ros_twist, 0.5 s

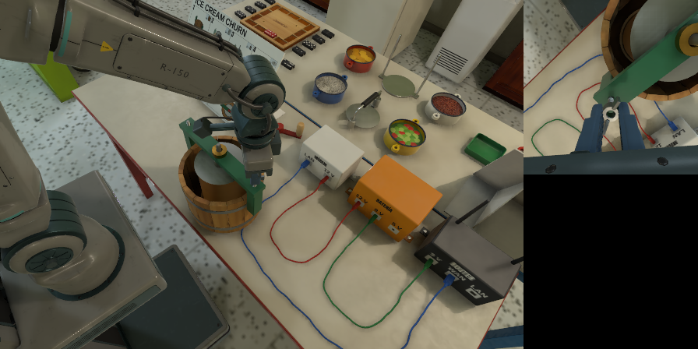R 429 -114 269, 0 -1 -100, 49 87 -1, 16. Base. Camera 220 -376 786, 36 41 -84, 79 -61 4

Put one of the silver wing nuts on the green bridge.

twist: {linear: {x: 0.000, y: 0.000, z: -0.006}, angular: {x: 0.02, y: 0.00, z: 0.02}}
gripper: {position: 0.000}
cmd_vel: {linear: {x: 0.000, y: 0.000}, angular: {z: 0.000}}
